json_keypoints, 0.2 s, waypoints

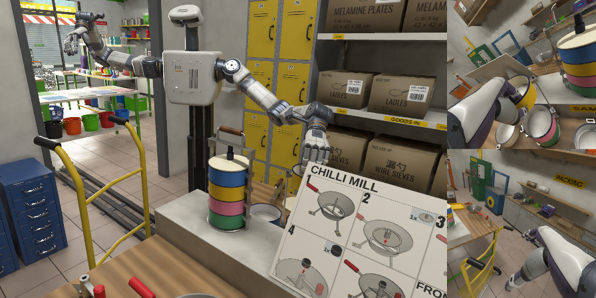R 385 -384 587, 20 36 -91, 98 -4 20, 96, tips 15 -12 123, 21 106 124, 4 106 125, -13 107 122, -28 104 102. L 655 589 267, 30 -13 -94, -95 -6 -30, 0, tips 15 -38 123, 20 -52 126, 4 -49 125, -12 -49 121, -27 -56 109. Base. Camera 1531 521 638, -92 -21 -34, -23 97 2
{"right": {"points": [360.6, -427.5, 695.9, 327.8, -381.4, 575.3, 441.4, -386.3, 598.2], "thumb": [15.0, -12.0, 123.1], "index": [21.1, 105.7, 124.2], "middle": [4.0, 106.2, 125.3], "ring": [-12.5, 106.7, 121.6], "little": [-28.1, 104.4, 102.2]}, "left": {"points": [619.1, 604.6, 380.7, 645.6, 588.4, 264.4, 664.7, 589.5, 270.3], "thumb": [15.4, -37.8, 123.4], "index": [20.1, -51.8, 125.7], "middle": [4.1, -48.9, 124.8], "ring": [-11.8, -48.6, 120.8], "little": [-26.7, -55.7, 108.6]}, "base": [0.0, 0.0, 0.000]}

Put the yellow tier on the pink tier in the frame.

{"right": {"points": [360.7, -427.7, 695.8, 327.7, -381.6, 575.2, 441.3, -386.5, 598.1], "index": [21.1, 105.6, 124.3], "middle": [3.9, 106.2, 125.3], "ring": [-12.6, 106.7, 121.6]}, "left": {"points": [618.1, 605.1, 370.6, 644.6, 588.4, 254.4, 663.7, 589.4, 260.3], "thumb": [10.7, -55.9, 116.1], "index": [19.6, -38.7, 120.2], "middle": [4.3, -47.4, 123.4], "ring": [-11.7, -47.1, 119.5], "little": [-26.9, -54.5, 108.2]}}
